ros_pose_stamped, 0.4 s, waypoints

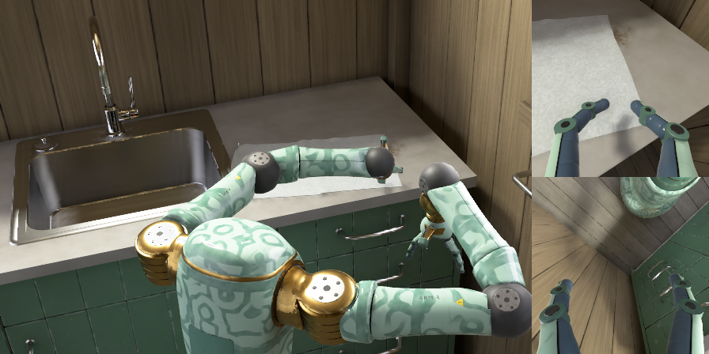R 302 -259 986, 0 0 -100, 0 100 0, 83, tips 0 -50 96, 0 49 97. L 621 -31 949, 78 21 -59, 26 -96 0, 18, tips 0 14 96, 0 -15 97. Camera -764 -604 1856, 71 47 -52, 51 -86 -7
right_pose: {position: {x: 0.3024, y: -0.2585, z: 0.9861}, orientation: {x: 0.000, y: -1.000, z: 0.000, w: 0.001}}
right_gripper: {position: 0.0832}
right_thumb: {thumb_x: 0.0000, thumb_y: -0.0495, thumb_z: 0.0964}
right_index: {index_x: 0.0000, index_y: 0.0490, index_z: 0.0969}
left_pose: {position: {x: 0.6206, y: -0.0306, z: 0.9490}, orientation: {x: -0.884, y: -0.118, z: -0.448, w: 0.062}}
left_gripper: {position: 0.0183}
left_thumb: {thumb_x: 0.0000, thumb_y: 0.0144, thumb_z: 0.0961}
left_index: {index_x: 0.0000, index_y: -0.0148, index_z: 0.0965}

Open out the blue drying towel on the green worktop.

right_pose: {position: {x: 0.3021, y: -0.2577, z: 0.9864}, orientation: {x: 0.000, y: -1.000, z: 0.001, w: 0.000}}
left_pose: {position: {x: 0.6212, y: -0.0396, z: 0.9450}, orientation: {x: -0.884, y: -0.118, z: -0.448, w: 0.061}}
left_gripper: {position: 0.0182}
left_thumb: {thumb_x: 0.0000, thumb_y: 0.0157, thumb_z: 0.0962}
left_index: {index_x: 0.0000, index_y: -0.0153, index_z: 0.0964}
